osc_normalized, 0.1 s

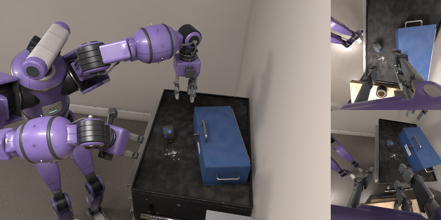R 576 120 1205, -33 55 -77, 84 54 3, 66. L 469 437 1224, -2 -3 -100, 43 90 -4, 42. Camera 1259 -191 1955, -64 44 -63, 56 83 0

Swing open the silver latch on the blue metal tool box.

[0.063, 0.070, -0.065, 0.072, 0.108, -0.168, 0.60, 0.016, -0.001, -0.124, 0.061, -0.042, -0.111, 0.34]
